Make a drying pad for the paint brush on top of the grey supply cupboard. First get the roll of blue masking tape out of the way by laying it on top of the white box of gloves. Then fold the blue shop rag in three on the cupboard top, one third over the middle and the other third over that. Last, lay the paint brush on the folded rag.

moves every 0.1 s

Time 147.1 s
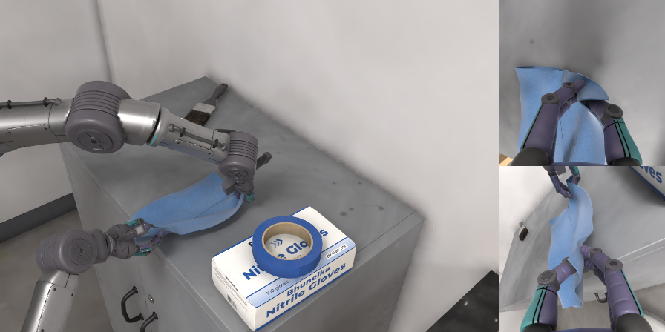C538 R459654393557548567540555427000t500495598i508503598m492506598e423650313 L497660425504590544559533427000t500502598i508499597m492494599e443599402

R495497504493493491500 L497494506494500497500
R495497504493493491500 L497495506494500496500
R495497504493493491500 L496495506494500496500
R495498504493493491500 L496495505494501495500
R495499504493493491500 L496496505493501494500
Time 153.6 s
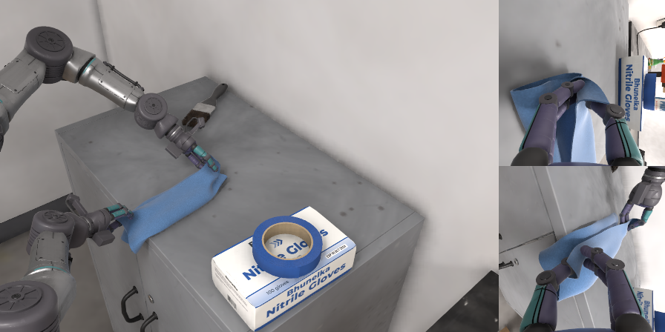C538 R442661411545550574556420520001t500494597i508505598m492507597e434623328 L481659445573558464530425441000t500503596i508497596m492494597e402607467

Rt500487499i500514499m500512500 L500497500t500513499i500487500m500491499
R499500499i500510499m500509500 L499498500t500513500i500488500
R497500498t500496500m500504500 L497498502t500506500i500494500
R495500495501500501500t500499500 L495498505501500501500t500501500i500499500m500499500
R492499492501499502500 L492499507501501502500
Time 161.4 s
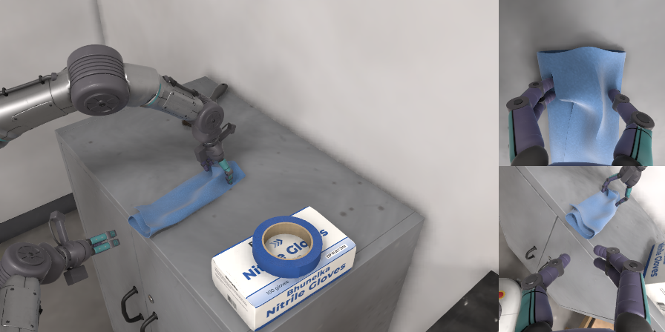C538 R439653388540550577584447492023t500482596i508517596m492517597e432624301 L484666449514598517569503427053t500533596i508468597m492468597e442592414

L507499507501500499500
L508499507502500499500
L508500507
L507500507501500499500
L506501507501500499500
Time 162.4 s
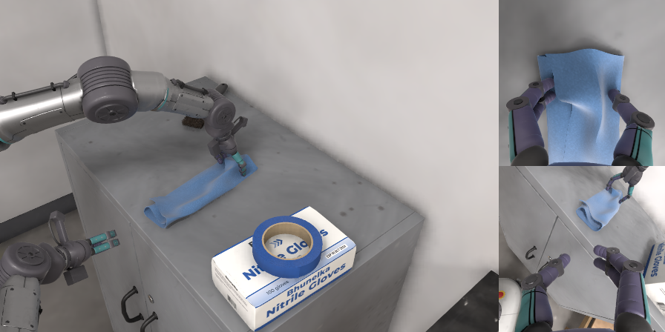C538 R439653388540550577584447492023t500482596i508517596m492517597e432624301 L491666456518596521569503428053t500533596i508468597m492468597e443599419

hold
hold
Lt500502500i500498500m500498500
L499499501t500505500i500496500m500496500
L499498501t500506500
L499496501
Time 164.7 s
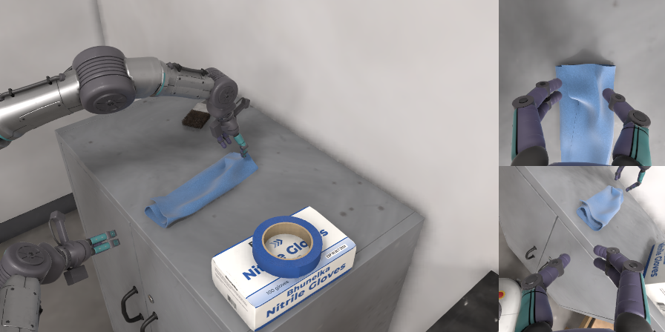C538 R439653388540550577584447492023t500482596i508517596m492517597e432624301 L492657459518596521569503428038t500526596i508477597m492476597e442595420

L500503501t500495500i500511500m500511500
Lt500493500i500505500m500505500
L500502501t500491500i500504500m500505500
L500504501t500494500
L500505500t500494500m500502500
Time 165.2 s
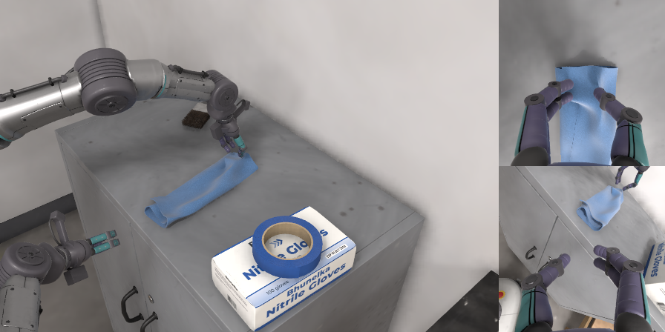C538 R439653388540550577584447492023t500482596i508517596m492517597e432624301 L492658459518596521569503428018t500517597i508487597m492487597e442596421

L500505499t500495498i500504499m500504499
L500505498t500497500i500501500m500500499
L500506499t500499500m500499500
L500506499m500499500
L500505500
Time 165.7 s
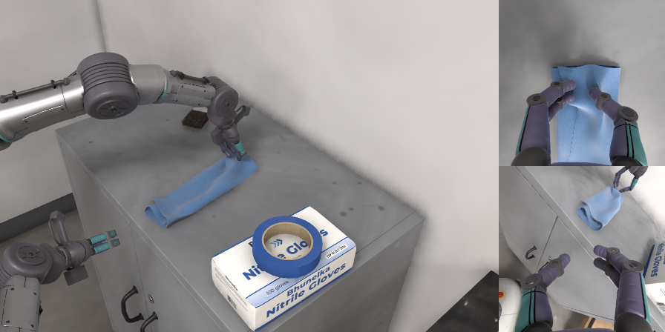C538 R439653388540550577584447492023t500482596i508517596m492517597e432624301 L492661459518596521569503428013t500513596i508488597m492488596e443598421

L500504500
L499505501
L499505501
L500505501
L500503500
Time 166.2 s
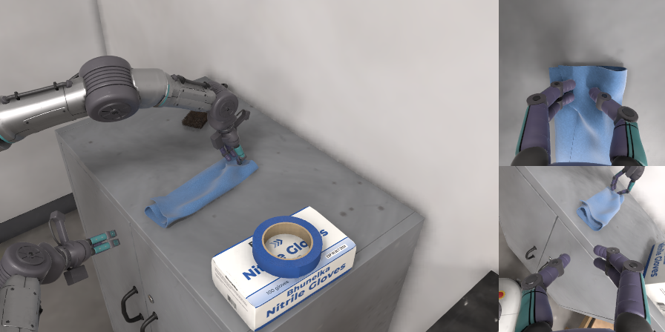C538 R439653388540550577584447492023t500482596i508517596m492517597e432624301 L492664459518596521569503428013t500513596i508488597m492488596e443600421

L500502500
L500502500
L500503500
L499503500
hold
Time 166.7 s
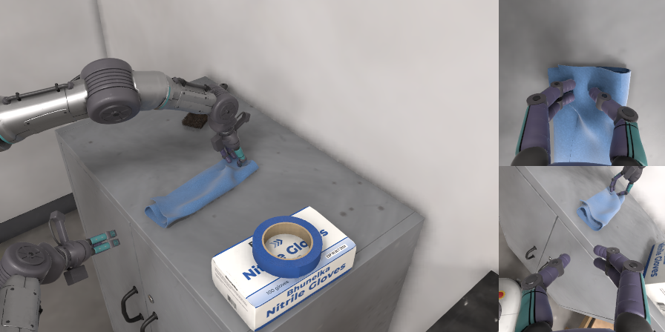C538 R439653388540550577584447492023t500482596i508517596m492517597e432624301 L492665459518596521569503428013t500513596i508488597m492488596e443601422

L500500500
Lm500499501
L500500500
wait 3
L499500500m500499501
L499499501
L499499503
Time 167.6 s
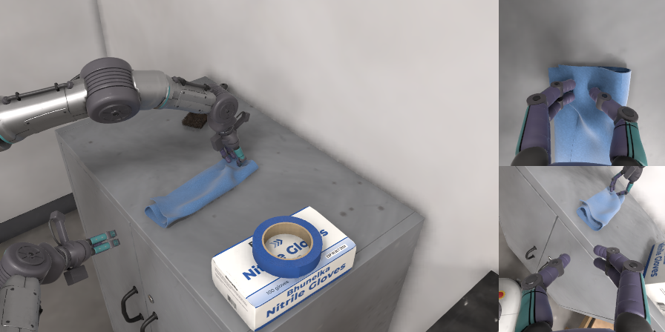C538 R439653388540550577584447492023t500482596i508517596m492517597e432624301 L492665459518596521569503428013t500513596i508488597m492488597e443600422

L498499504
L497499504
L497498504
L497498504m500499500
L498496504
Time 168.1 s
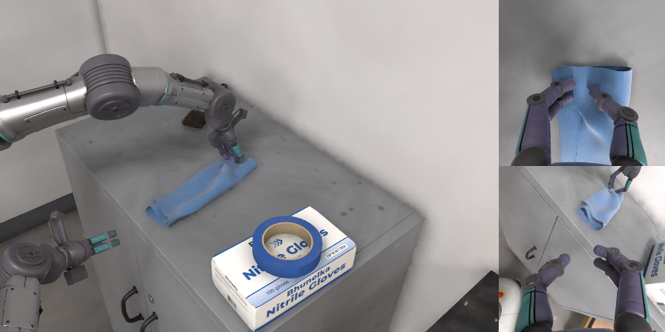C538 R439653388540550577584447492023t500482596i508517596m492517597e432624301 L491664462518596521569503428014t500513596i508488597m492487597e443600423

L498494504m500500499
L497491504500499499500
L494487506500498498500
L492483509501497497500
L491484511502496498500
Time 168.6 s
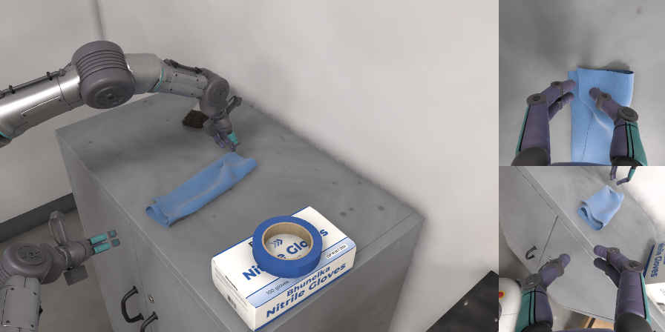C538 R439653388540550577584447492023t500482596i508517596m492517597e432624301 L488658465520595522571501430014t500513596i508488597m492488596e441595424

L490486512503496498500
L489486512503496498500
L488486513503495498500
L488488514503495498500
L489490515503495498500
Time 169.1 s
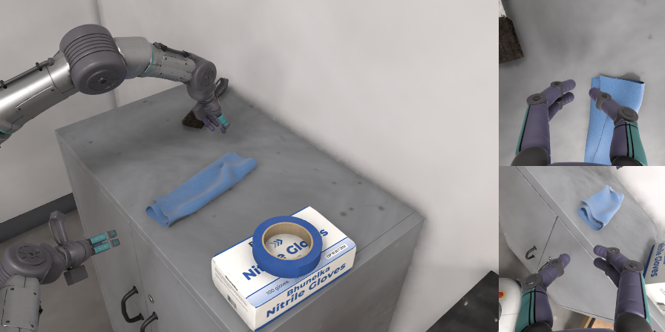C538 R439653388540550577584447492023t500482596i508517596m492517597e432624301 L483652472521593529577502436014t500513596i508488597m492488596e438588424

L490493513503496498500
L493495509
L496497505501499499500
hold
hold
hold
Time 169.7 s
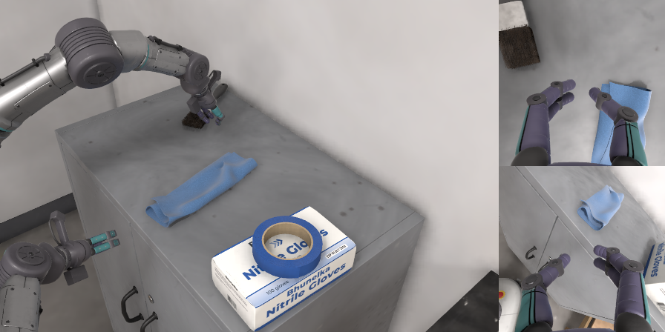C538 R439653388540550577584447492023t500482596i508517596m492517597e432624301 L480650476522592532579502439014t500513596i508488597m492488596e437586425

L498501506502498500500t500503500i500496500m500497500
L496503513503496499500t500507500i500493500m500493500
L493505521505495498500t500510500i500490500m500490500
L489507527506493498500t500511500i500488500m500489500
L489507530507492498500t500512500i500488500m500488500
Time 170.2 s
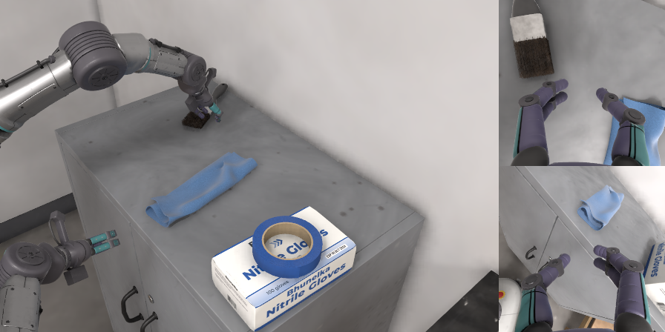C538 R439653388540550577584447492023t500482596i508517596m492517597e432624301 L478652484522589540584504445031t500522596i508479597m492479597e437589428

L491506530507492498500t500512500i500488500m500488500
L491505529508492498500t500512500i500488500m500488500
L490504529508492498500t500512500i500488500m500488500
L490505530507492497500t500510500i500489500m500489500
L490505529507492498500
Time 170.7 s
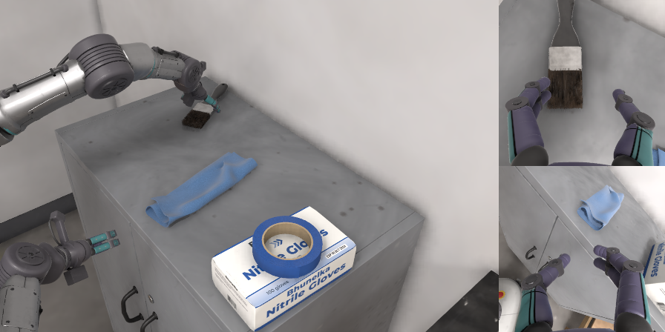C538 R439653388540550577584447492023t500482596i508517596m492517597e432624301 L473655501518582554591507459066t500540597i508462597m492462597e438597434

L492505523506494498500
L494504516504496499500
L496502508502497499500
hold
L500500500
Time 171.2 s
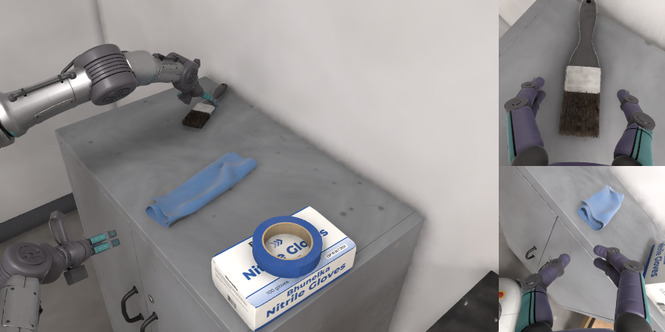C538 R439653388540550577584447492023t500482596i508517596m492517597e432624301 L470656508516578560594507466073t500543596i508458597m492458597e438602438

hold
hold
L500501502t500498500i500501500m500502500
L501502505t500495500i500504500m500505500
L501504507
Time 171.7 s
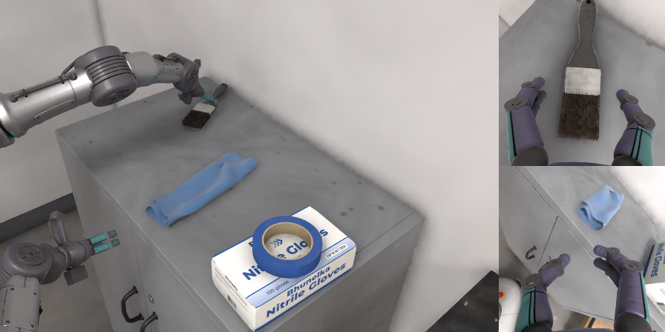C538 R439653388540550577584447492023t500482596i508517596m492517597e432624301 L471657509516578560594507466070t500541597i508459597m492460597e437603439

L501505508500501500500i500504500
L502507508t500497500m500503500
L502508507t500502500i500500499m500501500
L502508507t500501500
L502507506t500496500i500505500m500505500
